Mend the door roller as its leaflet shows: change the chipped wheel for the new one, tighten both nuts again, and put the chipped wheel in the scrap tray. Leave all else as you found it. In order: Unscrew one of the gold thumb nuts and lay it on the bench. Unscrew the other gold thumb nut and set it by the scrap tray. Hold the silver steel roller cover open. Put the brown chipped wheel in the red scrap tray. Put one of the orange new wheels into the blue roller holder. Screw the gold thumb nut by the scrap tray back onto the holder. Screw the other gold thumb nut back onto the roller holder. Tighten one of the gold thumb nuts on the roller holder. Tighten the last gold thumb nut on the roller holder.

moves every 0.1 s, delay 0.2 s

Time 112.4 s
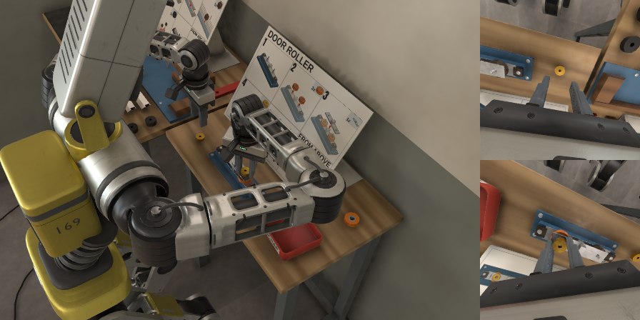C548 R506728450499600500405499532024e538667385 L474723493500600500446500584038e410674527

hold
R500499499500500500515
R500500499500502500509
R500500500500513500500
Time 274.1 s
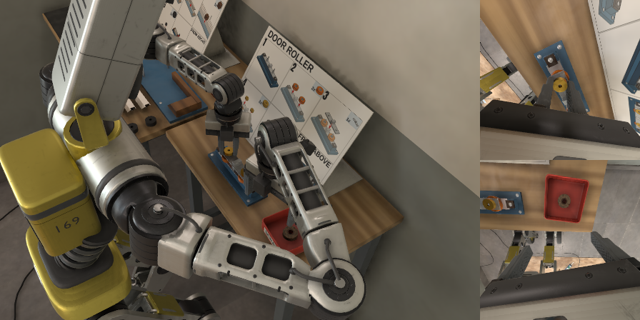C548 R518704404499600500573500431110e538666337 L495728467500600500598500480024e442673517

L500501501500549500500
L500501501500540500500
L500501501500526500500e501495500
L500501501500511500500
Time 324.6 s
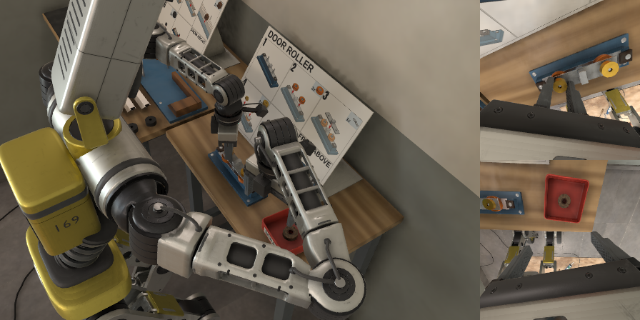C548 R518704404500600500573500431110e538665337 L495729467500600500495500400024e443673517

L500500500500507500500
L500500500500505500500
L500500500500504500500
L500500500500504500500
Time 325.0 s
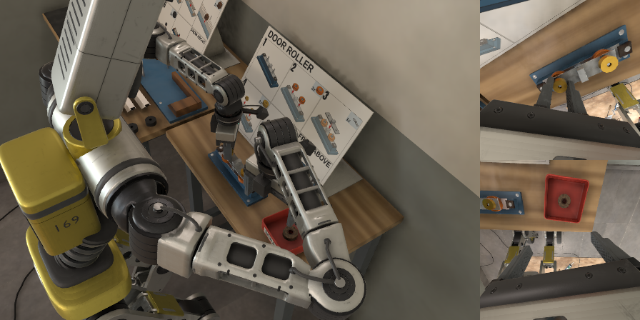C548 R518704404500600500573500431110e538665337 L495729467500600500484500401024e443672517

L500500500500504500500
L500500500500504500500
L500500500500504500500
L500500500500504500500
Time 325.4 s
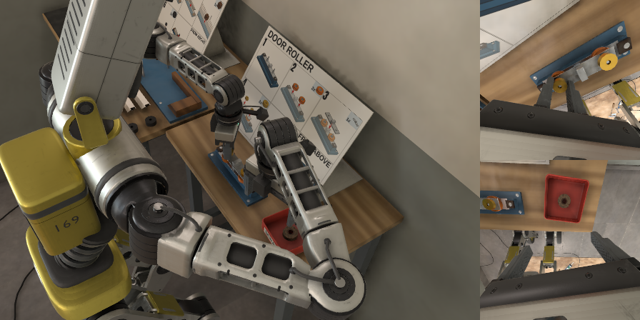C548 R518704404500600500573500431110e538665337 L495729467500600500479500402024e443672517

L500500500500504500500
L500500500500504500500
L500500500500504500500
L500500500500504500500
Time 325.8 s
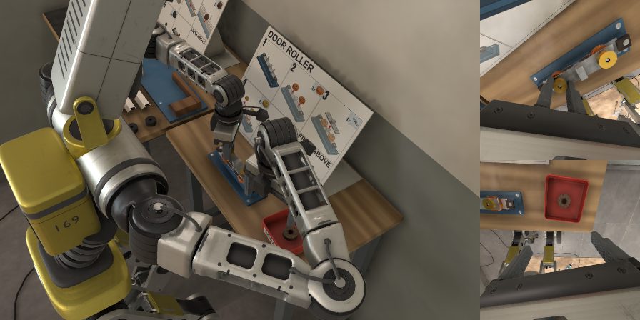C548 R518704404500600500573500431110e538665337 L495729467500600500474500403024e443672517

L500500500500504500500
L500500500500504500500
L500500500500504500500
L500500500500504500500
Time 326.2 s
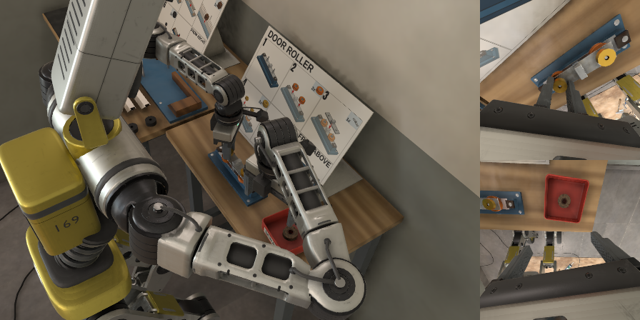C548 R518704404500600500573500431110e538665337 L495729467500600500471500404024e443672517

L500500500500504500500
L500500500500503500500
hold
hold
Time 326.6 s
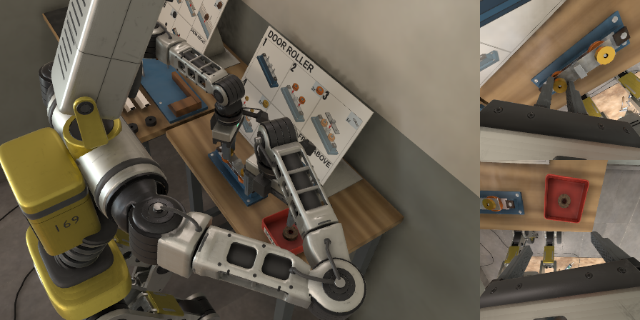C548 R518704404500600500573500431110e538665337 L495729467500600500466500406024e443672517

L500500500500500500515
hold
hold
hold
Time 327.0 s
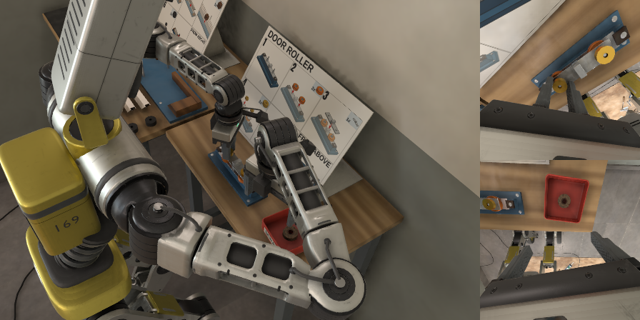C548 R518704404500600500573500431110e538665337 L495729467500600500466500406039e443672517

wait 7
L500500500500495500500
L500500500500483500500
L500500500500473500500
L500500500500470500500
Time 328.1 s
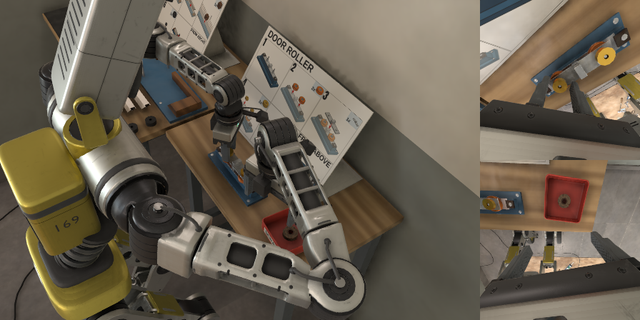C548 R518704404500600500573500431110e538665337 L495729467500600500472500404039e443672517

L500500500500470500500
L500500500500470500500
L499500500500469500500
L499500500500469500500
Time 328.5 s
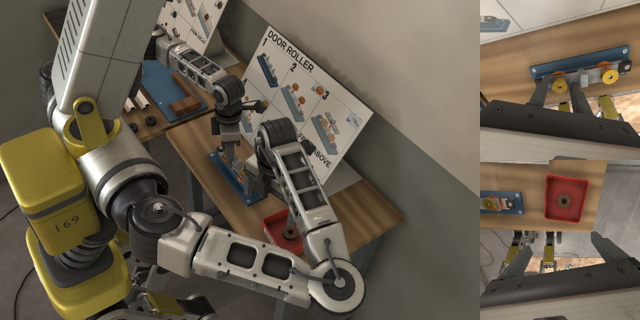C548 R518704404500600500573500431110e538665337 L495729467500600500517500401039e443674517

L500500500500470500500
L500500500500470500500
L500500500500469500500
L500500500500469500500
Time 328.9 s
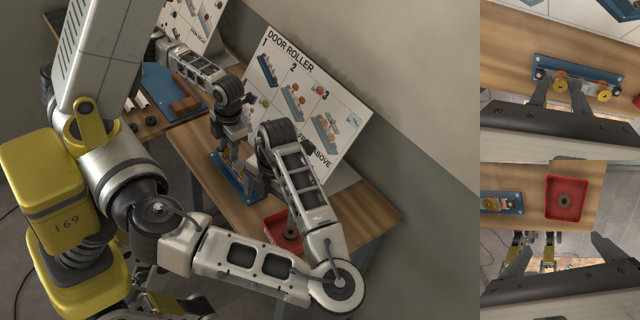C548 R518704404500600500573500431110e538665337 L495729467500600500559500420039e442675517

L500500500500470500500
L500500500500470500500
L500500500500470500500
L500500500500470500500
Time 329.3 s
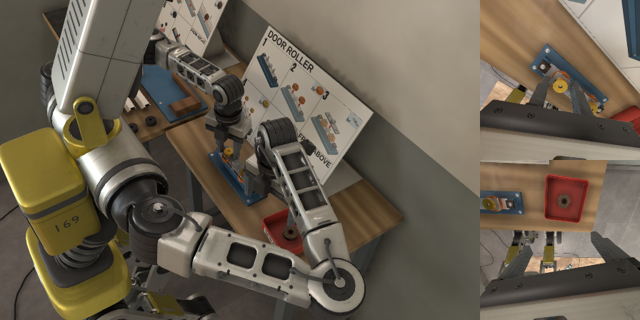C548 R518704404500600500573500431110e538665337 L495729467500600500592500460039e442678516

L500500500500469500500
L500500499500469500500
L500500499500470501500
L500501500500470501500
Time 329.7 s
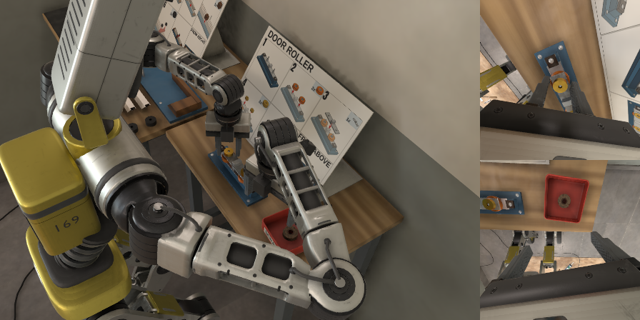C548 R518704404500600500573500431110e538665337 L495729467500600500600500506039e441680516

L501501501500469500500
L500500501500469500500
L500500500500470500500
L500500499501470500500
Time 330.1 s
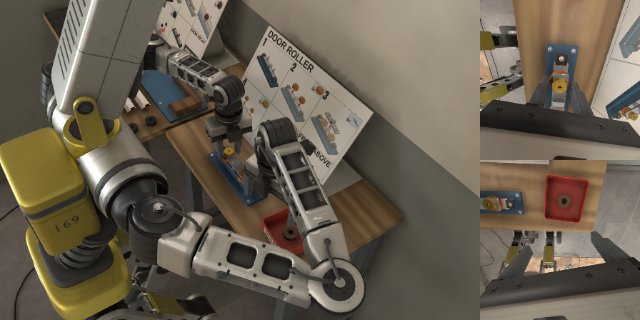C548 R518704404500600500573500431110e538665337 L495729467500600500589500545039e442681515

L500500500501470500500
L500500500500470500500
L500500500500469500500
L500500500500474500500
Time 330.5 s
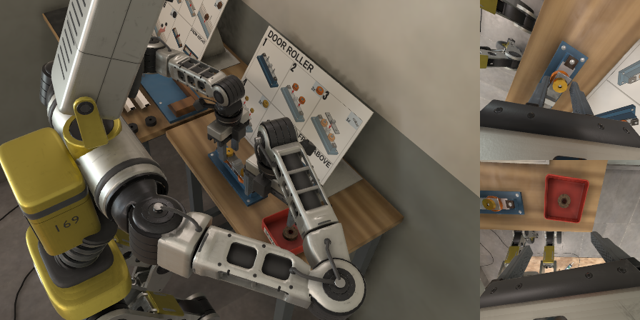C548 R518704404500600500573500431110e538665337 L495729467500600500555500583039e441684514

L500500500500486500500
hold
L500500500
hold
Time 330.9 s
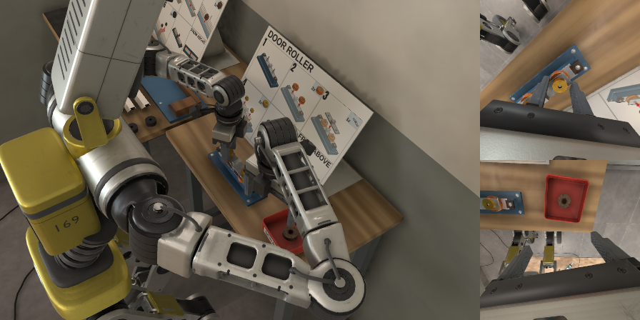C548 R518704404500600500573500431110e538665337 L495729467500600500533500594039e441685514

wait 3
L499500500500500500493
hold
L500500500500500500493
hold
L500500500500500500493
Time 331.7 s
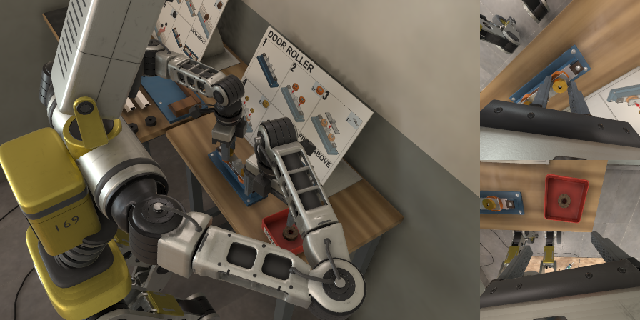C548 R518704404500600500573500431110e538665337 L495729467500600500534500594032e441685514

hold
hold
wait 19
L500500500500506500500
L500500500500522500500
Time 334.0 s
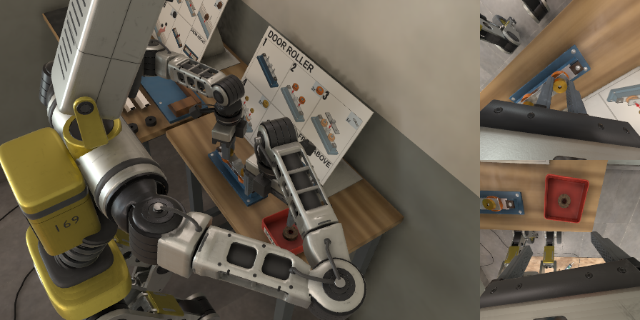C548 R518704404500600500573500431110e538665337 L495729467500600500534500594024e441685514

L500500500500535500500
L500500500500536500500
L500500500500526500500
L500500500500518500500
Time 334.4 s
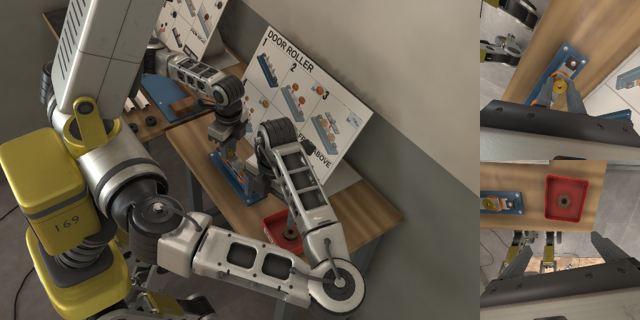C548 R518704404500600500573500431110e538665337 L495729467500600500568500573024e441684515

L500500500500515500500
L500500500500496500500
hold
L500500500500495500500
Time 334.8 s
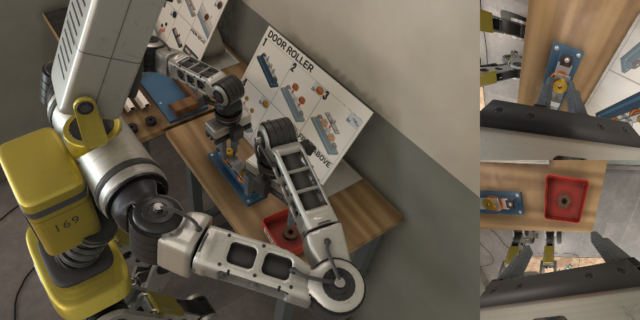C548 R518704404500600500573500431110e538665337 L495729467500600500580500560025e441683515

hold
hold
L500500500500500500514
hold
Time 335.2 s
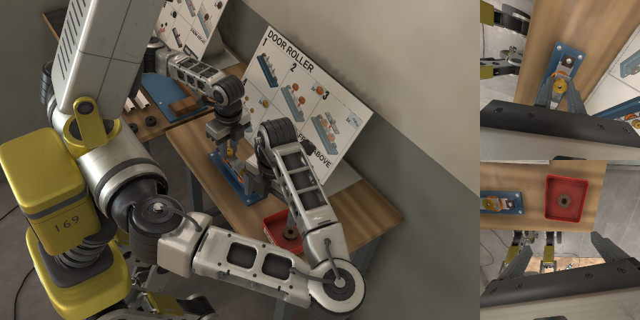C548 R518704404500600500573500431110e538665337 L495729467500600500575500566024e441684515

hold
hold
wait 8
L500500500500499500500
hold
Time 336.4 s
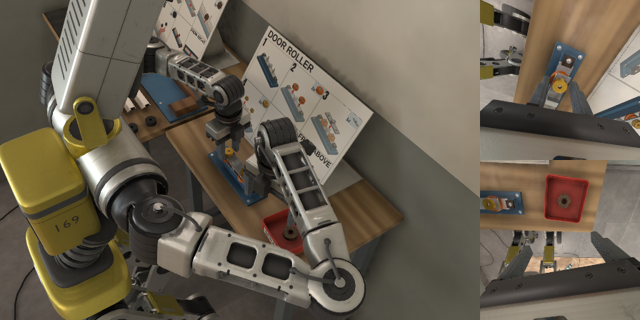C548 R518704404500600500573500431110e538665337 L495729467500600500575500566038e441684515

L500500500500499500500
hold
hold
hold
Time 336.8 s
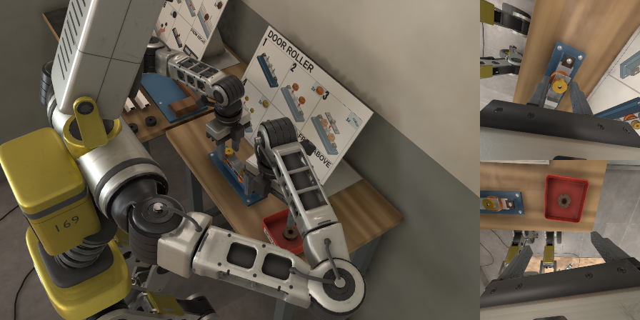C548 R518704404500600500573500431110e538665337 L495729467500600500574500567038e441684515

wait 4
L501500499500500500493
hold
L500500500
L500500501500500500493
L500500500
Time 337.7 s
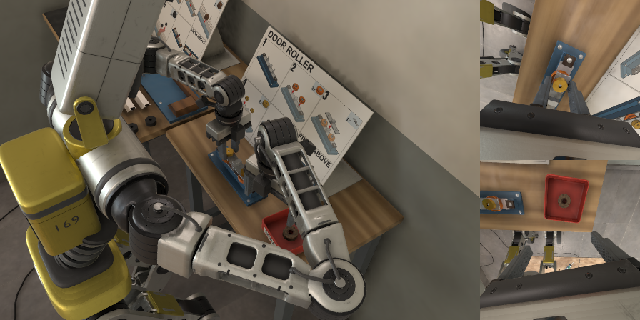C548 R518704404500600500573500431110e538665337 L495729467500600500574500567031e442684514

L500500500500500500493
hold
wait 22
L500500500500502500500
L500500500500506500500
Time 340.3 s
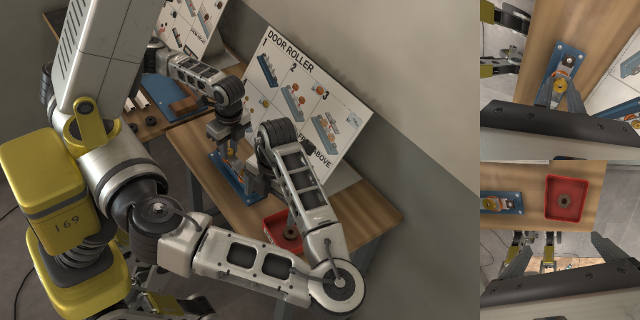C548 R518704404500600500573500431110e538665337 L495729467500600500574500567024e442684514

L500500500500510500500
L500500500500510500500
L500500500500508500500
L500500500500500500500
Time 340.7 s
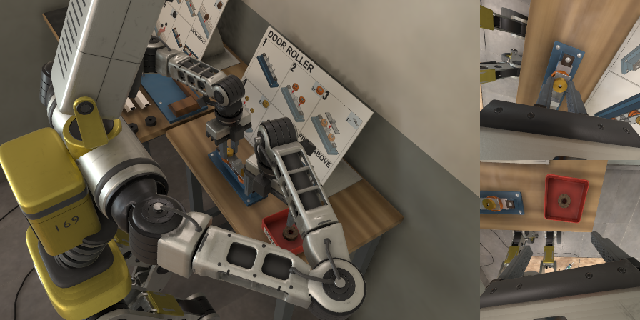C548 R518704404500600500573500431110e538665337 L495729467500600500580500559025e442683515

hold
hold
hold
hold
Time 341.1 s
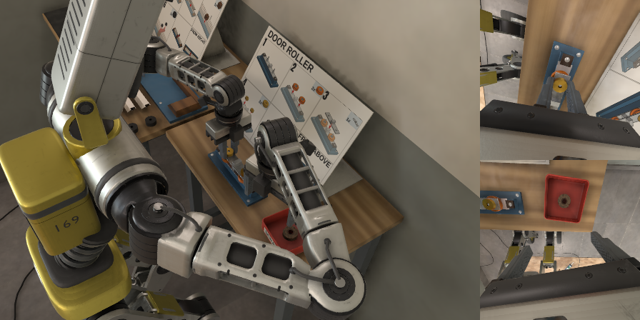C548 R518704404500600500573500431110e538665337 L495729467500600500581500559024e442683515

L500500500500499500515
hold
L500500500500500500500
hold
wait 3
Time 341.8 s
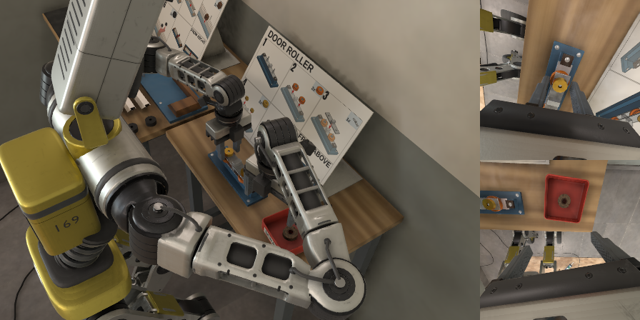C548 R518704404500600500573500431110e538665337 L495729467500600500580500560039e442683515

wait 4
L500498500
L500496500
L500492500
L501488500500499500500
L501484500500498500500
L500482500500496500500e502486503
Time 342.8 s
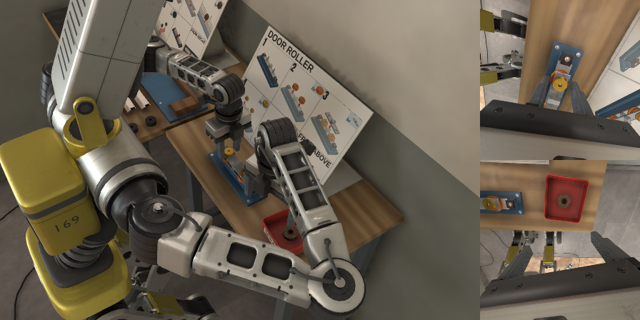C548 R518704404500600500573500431110e538665337 L495726467500600500580500560039e442682515

L496482502500493500500e499481506
L492483505500490500510
L487484507500487500500e489484510
L484485509500485500514e485480512
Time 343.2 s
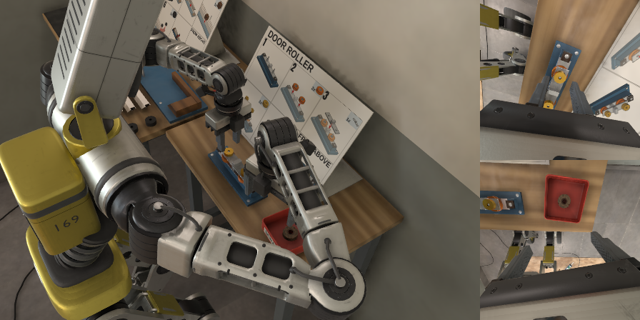C548 R518704404500600500573500431110e538665337 L494719468500600500575500566039e442676517

L482487509500484500500
L481488509500485500510
L480488509500486500500
L481488509500486500511
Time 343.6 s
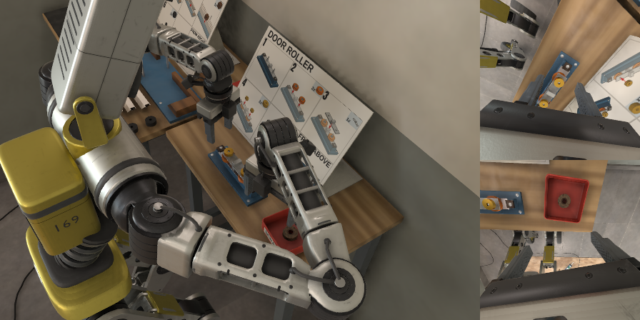C548 R518704404499600500573500431110e538665337 L487713472501600500558500581069e435670521

L481489509500486501500
L481489509499487501510
L482490509500488500500
L483492509500489500510
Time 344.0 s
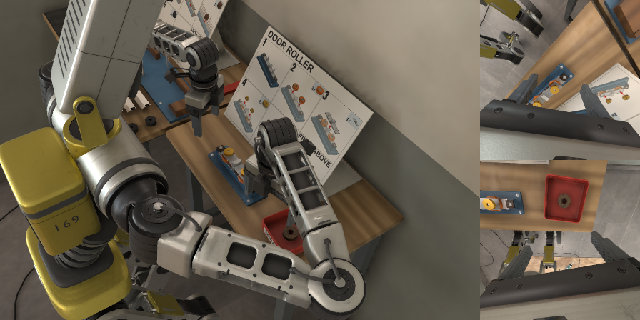C548 R518704404499600500573500431110e538665337 L480708475500600500542500591080e428668524

L486495507500491501500
L489496505500493500510
L492498503500496500500
L495499502500498500500
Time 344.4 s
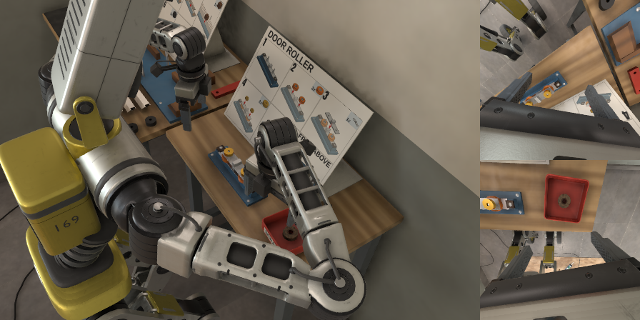C548 R518704404499600500573500431110e538665337 L472704479500600500525500597110e419666527

hold
hold
hold
hold
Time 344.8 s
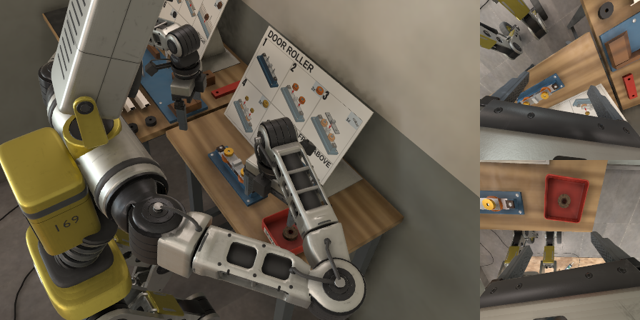C548 R518704404499600500573500431110e538665337 L470704480501600500522500598110e418666527

hold
hold
hold
hold
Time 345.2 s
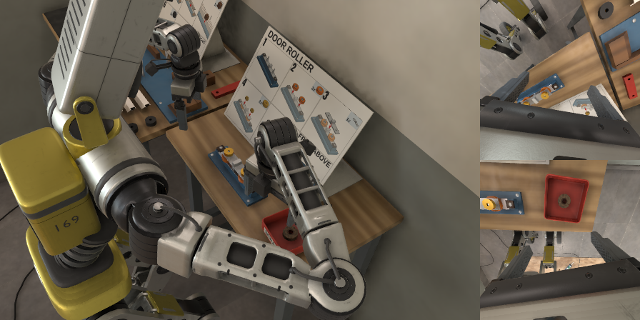C548 R518704404500600500573500431110e538665337 L470704480501600500522500598110e418666527

hold
hold
hold
hold
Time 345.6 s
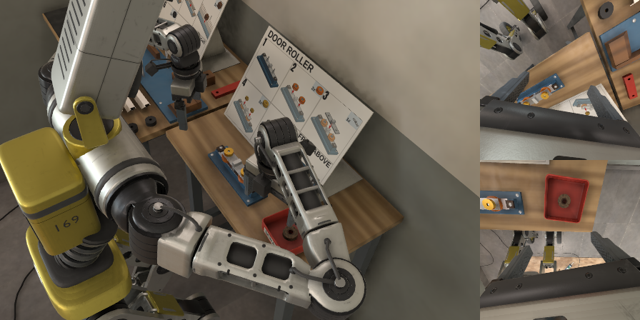C548 R518704404500600500573500431110e538665337 L470704480501600500522500598110e418666527

done
